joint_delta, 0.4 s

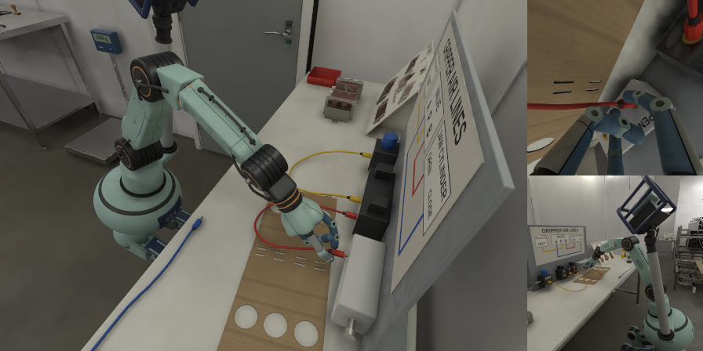R joints 17 15 83 26 30 -34, 674 -151 57, 64 -3 -76, 76 2 64, 31, tips 0 28 102, 18 11 147, -18 10 147. Torso joints 36. Base. Camera 678 -542 618, -29 68 -67, 92 40 1

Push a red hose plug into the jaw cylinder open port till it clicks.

R507500501527512481498t500500500i496497499m504498500 B500500500
